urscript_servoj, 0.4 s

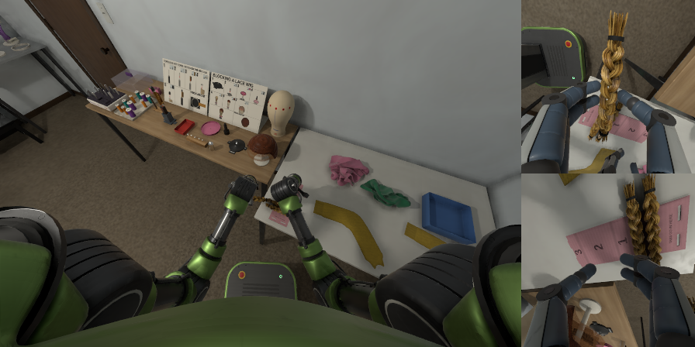R joints -26 -5 111 -44 -77 -118, 496 -128 875, 21 -7 -98, -78 58 -21, 34, tips 0 -26 145, 12 25 147, -12 25 147. L joints -27 -6 117 -15 -74 -158, 449 67 884, 0 0 -100, 100 -7 0, 23, tips 0 21 145, 12 -19 146, -12 -19 146. Torso joints 652. Base. Camera 102 3 1644, 54 2 -84, 4 -100 0
servoj([-0.4476, -0.0801, 1.9381, -0.7647, -1.3449, -2.0613]) # right
rq_move(187) # right
set_thumb([0.000, -0.026, 0.145]) # right
set_index([0.012, 0.025, 0.147]) # right
set_middle([-0.012, 0.025, 0.147]) # right
servoj([-0.4707, -0.1016, 2.0478, -0.2692, -1.2950, -2.7537]) # left
rq_move(208) # left
set_thumb([0.000, 0.021, 0.145]) # left
set_index([0.012, -0.019, 0.146]) # left
set_middle([-0.012, -0.019, 0.146]) # left
set_torso([0.652])
set_base([0.000, 0.000, 0.0000])

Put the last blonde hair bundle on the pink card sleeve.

servoj([-0.1304, 0.2764, 1.5899, -0.3127, -1.6233, -2.1741]) # right
set_thumb([0.000, -0.026, 0.146]) # right
set_middle([-0.012, 0.026, 0.147]) # right
servoj([-0.7692, -0.1180, 1.9938, -0.2847, -1.1922, -2.7359]) # left
rq_move(238) # left
set_thumb([0.000, 0.011, 0.142]) # left
set_index([0.012, -0.009, 0.143]) # left
set_middle([-0.012, -0.009, 0.143]) # left
set_base([0.000, 0.000, 0.0001])
